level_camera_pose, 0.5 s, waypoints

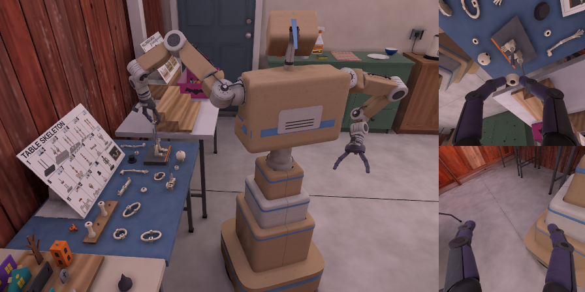R 629 827 1124, -37 51 -78, -80 26 54, 126, tips 0 -74 146, 0 74 147. L -332 657 1303, 14 97 19, -83 1 56, 21, tips 0 20 145, 0 -17 145. Base. Camera 881, 0 53 85, 100 1 0
R657707531463551422420526554126t500500500i500500500 L417664576514597519417501556021t500500500i500500500 B500500500

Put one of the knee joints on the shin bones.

L416667575510597521409500542007t500495499i500506498
